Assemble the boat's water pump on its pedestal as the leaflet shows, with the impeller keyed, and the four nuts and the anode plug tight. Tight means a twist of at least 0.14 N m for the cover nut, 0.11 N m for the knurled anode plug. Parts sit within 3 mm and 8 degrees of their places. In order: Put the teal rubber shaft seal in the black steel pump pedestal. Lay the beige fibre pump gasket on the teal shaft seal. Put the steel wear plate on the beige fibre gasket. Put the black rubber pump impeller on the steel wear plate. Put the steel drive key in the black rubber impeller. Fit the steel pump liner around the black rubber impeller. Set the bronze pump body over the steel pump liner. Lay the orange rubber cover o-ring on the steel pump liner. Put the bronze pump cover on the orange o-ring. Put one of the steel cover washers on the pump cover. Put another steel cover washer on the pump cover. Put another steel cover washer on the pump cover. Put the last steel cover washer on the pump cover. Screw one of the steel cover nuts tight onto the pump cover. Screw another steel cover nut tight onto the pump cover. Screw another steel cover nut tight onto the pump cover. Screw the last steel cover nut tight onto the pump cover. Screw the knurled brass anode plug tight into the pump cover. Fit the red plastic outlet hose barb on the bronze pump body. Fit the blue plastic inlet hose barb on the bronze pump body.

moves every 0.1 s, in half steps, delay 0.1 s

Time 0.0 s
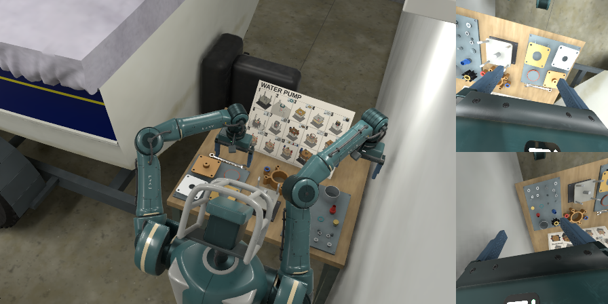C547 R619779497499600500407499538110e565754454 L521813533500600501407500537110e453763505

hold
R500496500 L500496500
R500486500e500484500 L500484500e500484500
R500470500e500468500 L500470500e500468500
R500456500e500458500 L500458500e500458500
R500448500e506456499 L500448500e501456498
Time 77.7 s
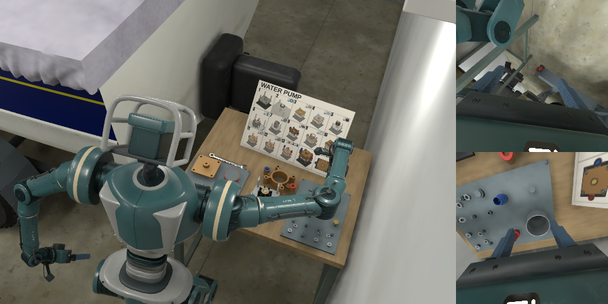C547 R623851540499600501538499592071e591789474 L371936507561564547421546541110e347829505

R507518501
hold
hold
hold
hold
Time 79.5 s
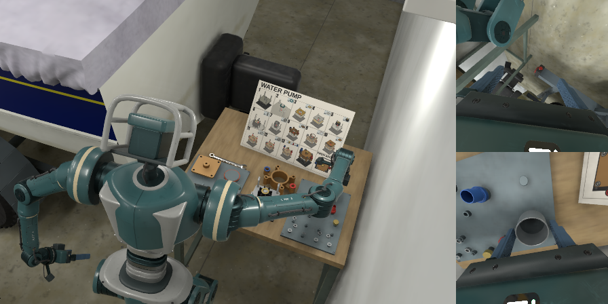C547 R625863541500600501537499593067e590793476 L371936507561564547421546541110e347829505

hold
R500500500500500500496
hold
R500500500500500500496
hold
R500492500500500500496
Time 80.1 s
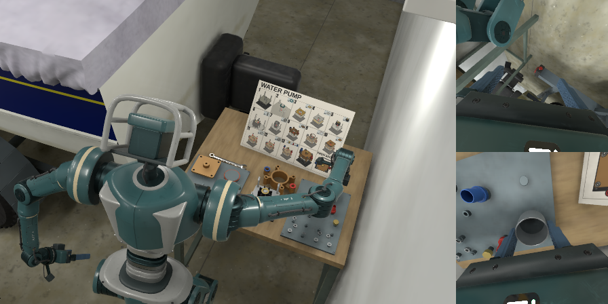C547 R625863541500600501537499593060e590793476 L371936507561564547421546541110e347829505

R501480498500500500505
R503474500
R500478500
R499486502
hold
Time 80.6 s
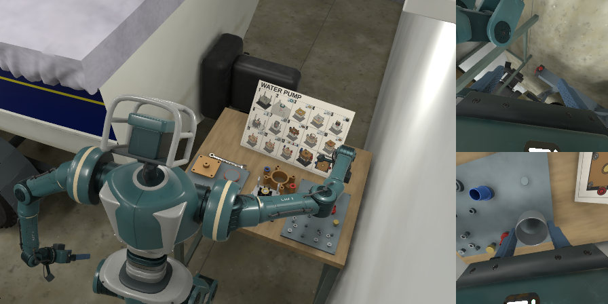C547 R625859541500600501537499593060e590792475 L371936507561564547421546541110e347829505

hold
R500498500
hold
R490486497
R471466494
R446450490
R423448486
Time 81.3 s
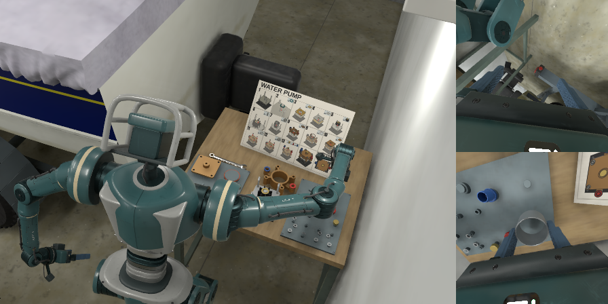C547 R621854540501600501538498593060e592789470 L371936507561564547421546541110e347829505

R409452482499500502500e510474456
R403452482
R400450483
R399452481
R396454482
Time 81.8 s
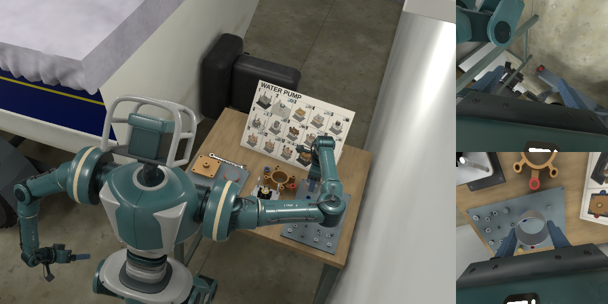C547 R596841536501600501537498593060e593784459 L371936507561564547421546541110e347829505

R395460483
R395466486
R396474485
R396482485
R396492485
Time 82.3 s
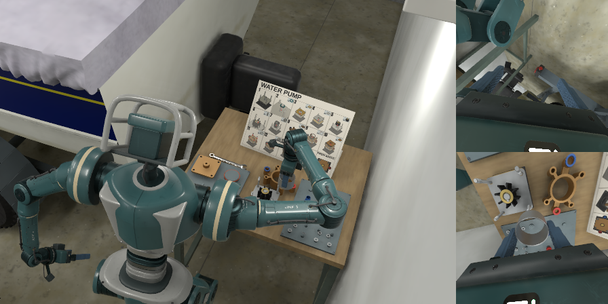C547 R569832531501600501538499593060e593783460 L371936507561564547421546541110e347829505

R416510488
R454530493
R485534496
R500522497
R503510500
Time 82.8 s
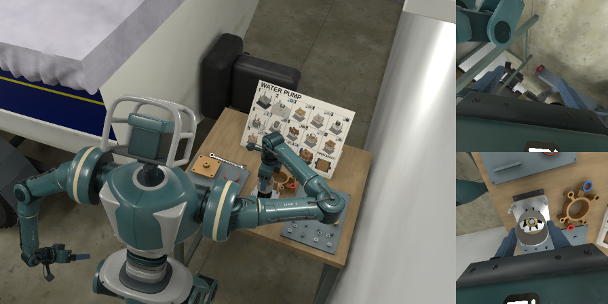C547 R555837529500600501538499593060e593785464 L371936507561564547421546541110e347829505

R503504500
R503504500
R503504500
hold
R500500500
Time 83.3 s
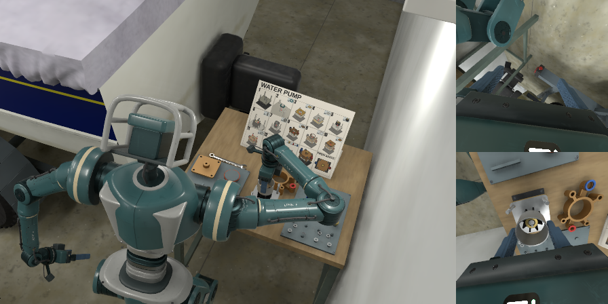C547 R555838528500600501537499593060e593785463 L371936507561564547421546541110e347829505

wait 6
R501502498
R501508498
R500514497
R500520497
R503532497
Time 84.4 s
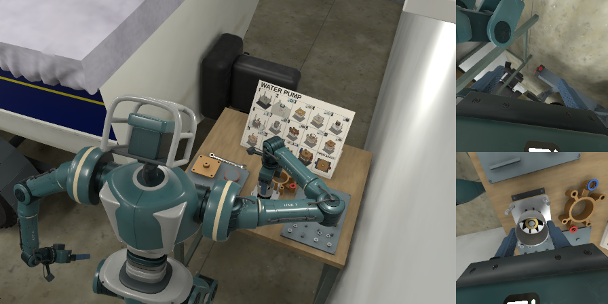C547 R555841528500600501537499593060e593786463 L371936507561564547421546541110e347829505

R503542497e499502502
R501538498
R500524500
R500512500
hold
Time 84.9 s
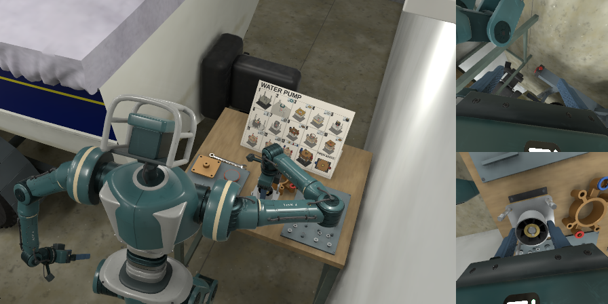C547 R556849528500600501538499593060e593787463 L371936507561564547421546541110e347829505

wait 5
R498500499
R497502500
R499504502
R499506502
R500504500
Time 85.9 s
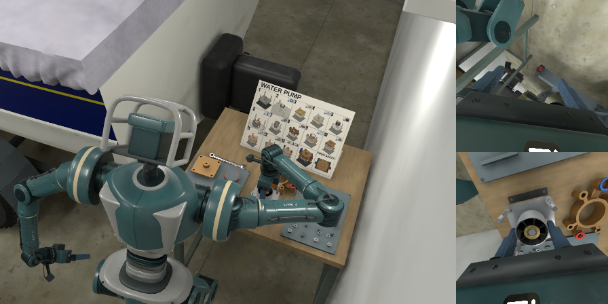C547 R556850528500600501538499593060e593787463 L371936507561564547421546541110e347829505

R500504500500500500514
R500504500500500500508
R500502500
hold
hold
hold
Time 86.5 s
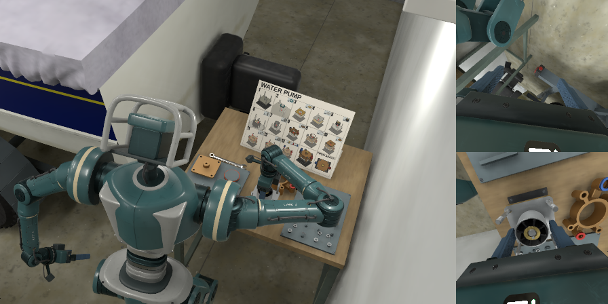C547 R555850528500600501538499593068e593787463 L371936507561564547421546541110e347829505

R503466500
R508434506500502500500
R521430531500510500500
R537450562497518500500
R548478586497526500500
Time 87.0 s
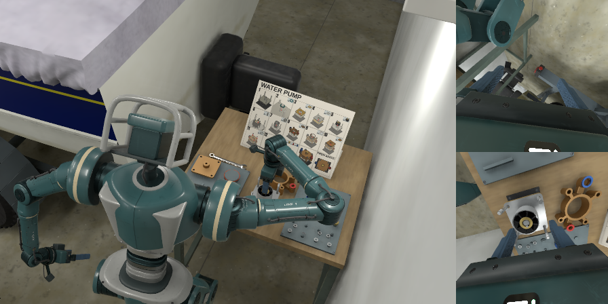C547 R560838534500600501544499590068e593785467 L371936507561564547421546541110e347829505

R551504596500528500520
R552534592501528498500
R548556581501524498500
R539578566501520498500
R531586551501514498500
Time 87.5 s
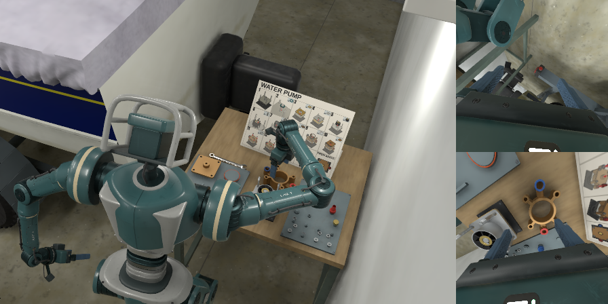C547 R572847557500600500563500577088e588789483 L371936507561564547421546541110e347829505

R517570530501508498500e486522527
R507546514e493510512
R502522501
R500508500
hold
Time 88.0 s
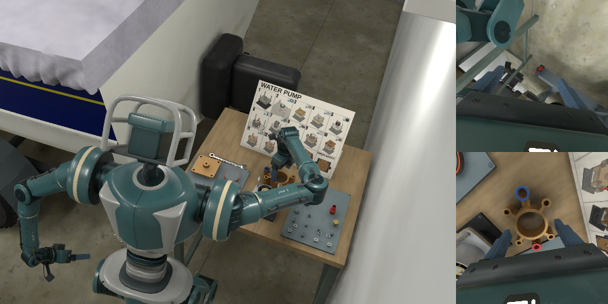C547 R575858561500600501566499575088e586792487 L371936507561564547421546541110e347829505

hold
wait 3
R500522497500502500500
R497542495
R497544495
R498532499
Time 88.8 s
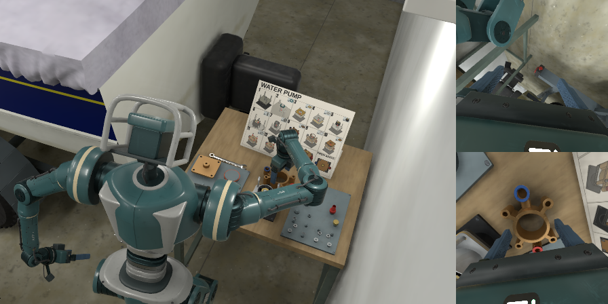C547 R574864560501600501567499574088e585795487 L371936507561564547421546541110e347829505

R500518500
hold
hold
R500498500500500500460
R500500500500500500460
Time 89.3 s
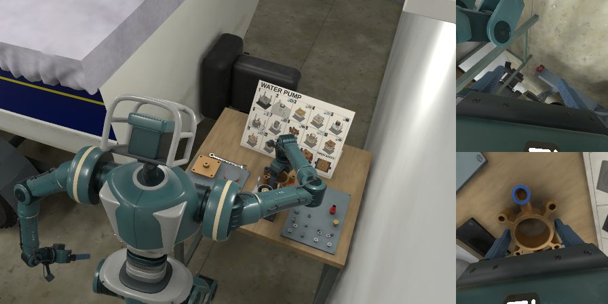C547 R574867560501600501567499574088e585796488 L371936507561564547421546541110e347829505

R500500500500500500460
R500500500500500500460
R500498497500500500490
R500486497500500500490
R501472496500500500490
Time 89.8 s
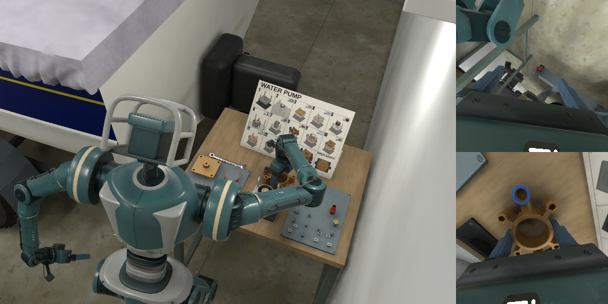C547 R574867560501600501567499574074e585795487 L371936507561564547421546540110e347829505

R501466498
R499468504
R499472502
hold
hold
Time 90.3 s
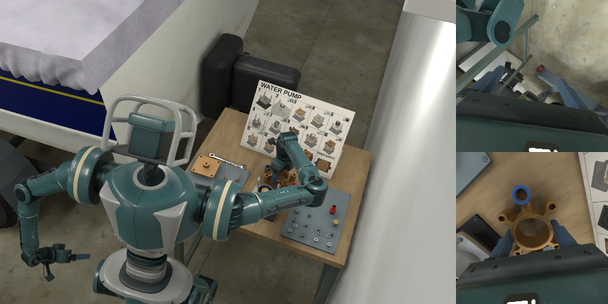C547 R574862560500600500567499574074e586794486 L371936507561564547421546540110e347829505

hold
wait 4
R497490500
hold
hold
hold
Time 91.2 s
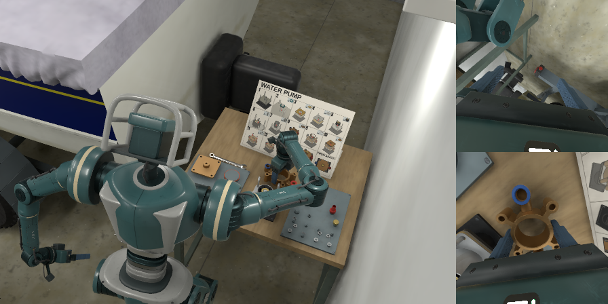C547 R574862560500600501567499574074e586794487 L371936507561564547421546540110e347829505

R498458493500498500500
R496424489
R496398486501496498500
R491394480500494500500
R478398464500490500500
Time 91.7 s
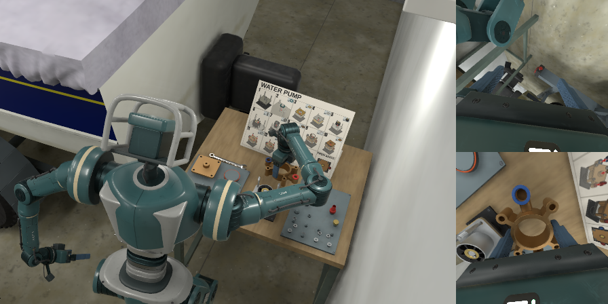C547 R573845557501600501564499577074e588788483 L371936507561564547421546540110e347829505

R464410447500484500500
R453438428500478500500
R448464418500474500500
R445482413499474502500
R447488420499474502500
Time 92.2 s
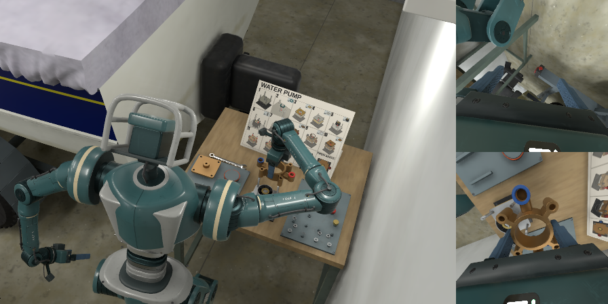C547 R561832538500600501548499588074e592784470 L371936507561564547421546540110e347829505

R457492436500480500500e508490462
R472496456500486500500
R485498477
R496502492
R501502498
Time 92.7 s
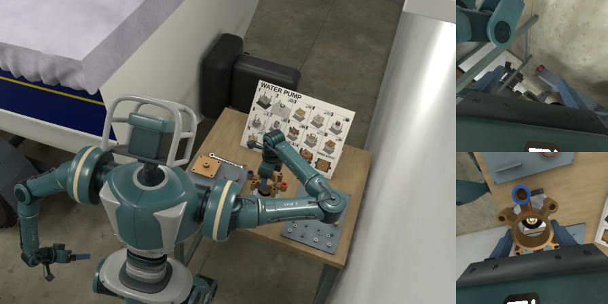C547 R555833528500600501538499592074e593783463 L371936507561564547421546540110e347829505

R500500500
R498498499
R497498500
hold
hold
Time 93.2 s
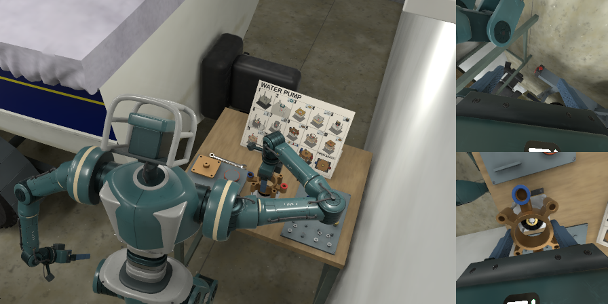C547 R555835528500600501538499592074e593783463 L371936507561564547421546540110e347829505

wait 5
R500496497
R501500496
R501504496
R500506497
R500512500
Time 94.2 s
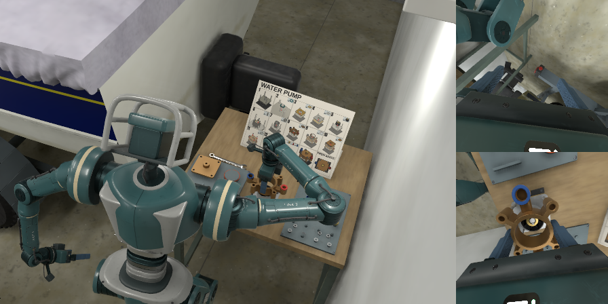C547 R555837528500600501538499592074e593784462 L371936507561564547421546540110e347829505

R500516500
R498516499
R498508499
hold
hold
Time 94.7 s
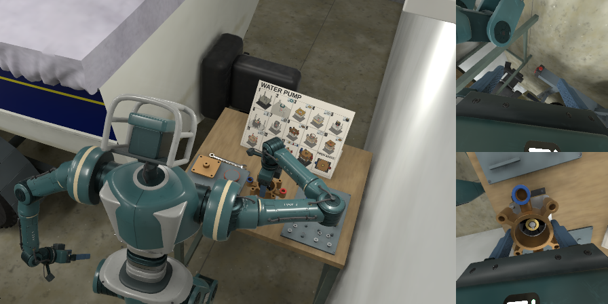C547 R555842528500600501538499592074e593785462 L371936507561564547421546540110e347829505

hold
R498518499
R498542499
R498544499
R498524499
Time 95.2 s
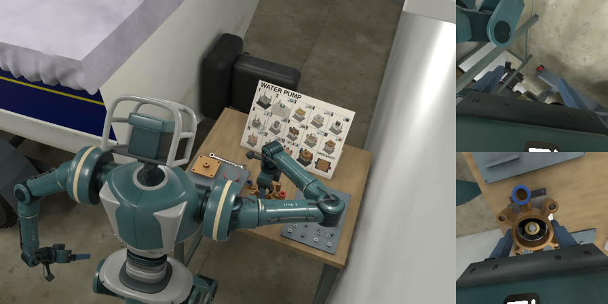C547 R555849528500600501538499592074e593788463 L371936507561564547421546540110e347829505

R500506497
R500498497
hold
hold
R500506497500500500514
R500506497500500500511
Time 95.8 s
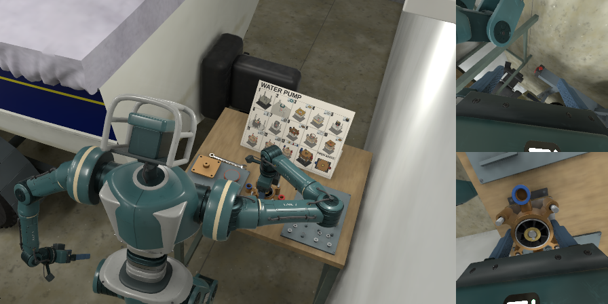C547 R555851528500600501538499592076e593788463 L371936507561564547421546541110e347829505

hold
hold
R500500500
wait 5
R500502500
hold
hold
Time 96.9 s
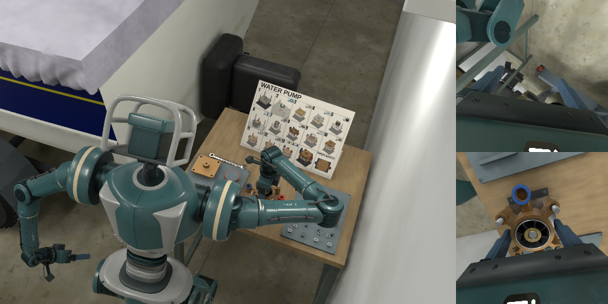C547 R555852528500600501538499592085e593788463 L371937507561564547421546541110e347829505

hold
R500464500
R496432505
R480428525
R459446547e492488563
R441470568e482492591
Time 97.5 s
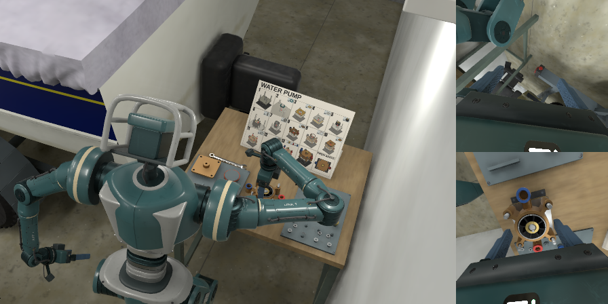C547 R552840531500600501538499592085e592785470 L371936507561564547421546541110e347829505

R430492579500500500493e468496611
R426514584e459508609
R431530583
R443554572
R453578560
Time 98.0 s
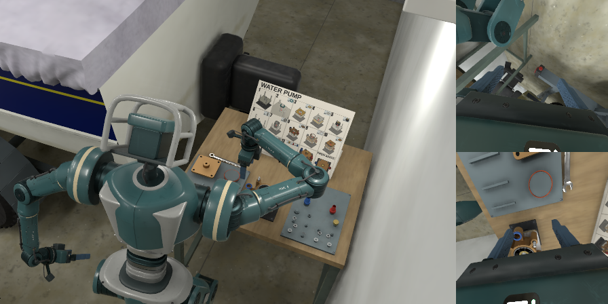C547 R534842552500600501538499592078e581788496 L371936507561564547421546541110e347829505

R462588552
R469586544
R481564529
R493542512
R499520504
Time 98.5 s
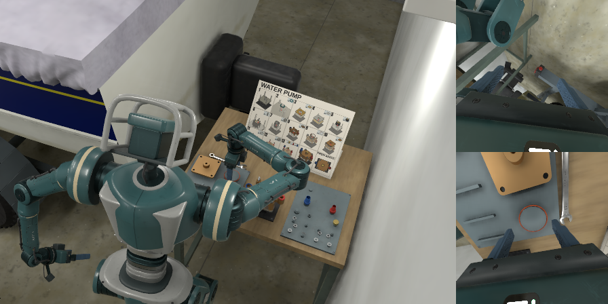C547 R526861563500600501538499592078e573797505 L371937507561564547421546540110e347829505

R500508500
hold
hold
hold
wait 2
R499510502500498500500
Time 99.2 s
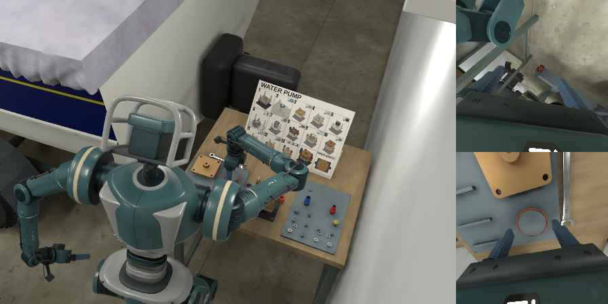C547 R526863563500600501538499592078e573797505 L371936507561564547421546541110e347829505

R496520505
R496522505
R497516503
R498510499
hold
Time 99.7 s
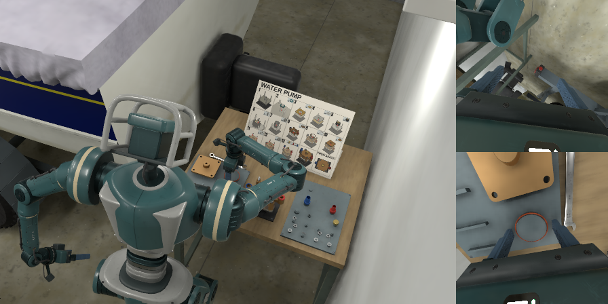C547 R525867564500600501537499593078e572799506 L371936507561564547421546541110e347829505

hold
R500500500500500500497
R500500500500500500496
hold
R500500500500500500497
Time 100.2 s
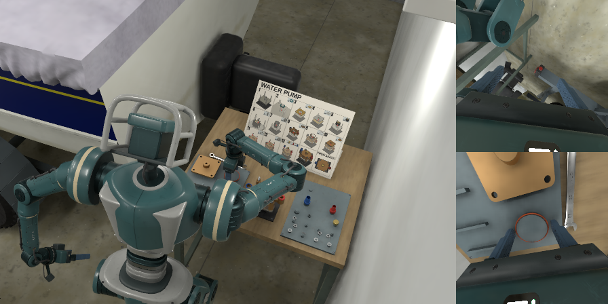C547 R525867564500600501537499593074e572799506 L371936507561564547421546541110e347829505

hold
R500498500500500500497
hold
R500500500500500500497
hold
